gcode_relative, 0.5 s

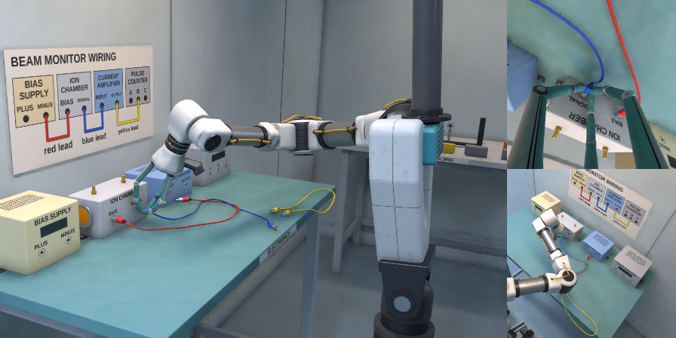R 704 -82 41, 46 2 -89, -4 100 0, 5, tips 0 -19 198, 1 2 198, -6 2 200. Base. Camera -110 1046 525, 39 -88 -26, -91 -42 4

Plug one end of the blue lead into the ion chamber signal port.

G91 G1 X12.5 Y0.2 Z0.8 A0.0 B0.0 C0.0 S61.5
M100 (thumb) 0.0 10.9 -6.6
M100 (index) -11.3 -6.7 -12.1
M100 (middle) 12.1 -6.7 -12.7
